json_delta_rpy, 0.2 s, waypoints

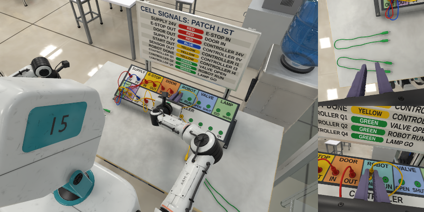R 718 -26 144, 93 0 -36, 0 -100 0, 11. L 397 412 183, 17 0 -98, 0 -100 0, 23. Base. Camera 15 -272 981, 55 29 -79, 47 -88 0

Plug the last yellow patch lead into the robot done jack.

{"right": {"position": {"x": 0.0, "y": 1.4, "z": 1.5}, "rotation": {"roll": 0.2, "pitch": 0.0, "yaw": 0.2}, "grip": 0.00}, "left": {"position": {"x": -0.2, "y": 0.2, "z": -0.1}}, "base": {"forward": -0.2, "left": 0.0, "turn_left": 0.0}}
